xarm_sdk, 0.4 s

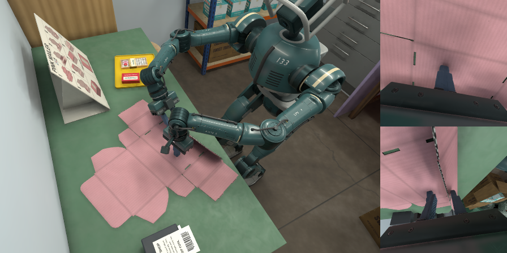R 552 -17 74, -15 57 -81, -97 -25 0, 34. L 590 74 15, 0 0 -100, 25 -97 0, 0. Base. Camera 864 487 823, -38 -49 -79, -84 54 7
right.set_servo_cartesian([552.3, -17.0, 74.2, -179.9, 35.9, -75.2])
right.set_gripper_position(263)
left.set_servo_cartesian([589.8, 73.6, 14.9, -180.0, -0.2, 14.7])
left.set_gripper_position(0)
base.move(0.0, 0.0, 0.0)

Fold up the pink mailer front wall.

right.set_servo_cartesian([515.1, -20.5, 79.5, -179.9, 31.8, -75.2])
right.set_gripper_position(343)
left.set_servo_cartesian([589.8, 73.8, 6.0, -179.9, 0.1, 14.7])
left.set_gripper_position(4)
base.move(-0.1, 0.0, 0.0)
